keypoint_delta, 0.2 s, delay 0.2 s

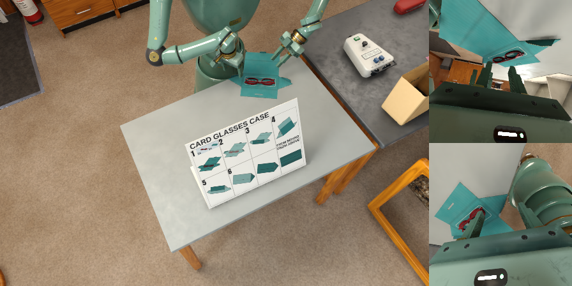R 17 1145 982, 13 99 5, -81 8 58, 74. L 211 1126 1013, -64 71 -31, 43 0 -90, 36. Base. Camera 1201, -5 88 47, 100 6 0

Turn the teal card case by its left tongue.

R505500503492503529488499470 L521501506502500498500500497 B500500500
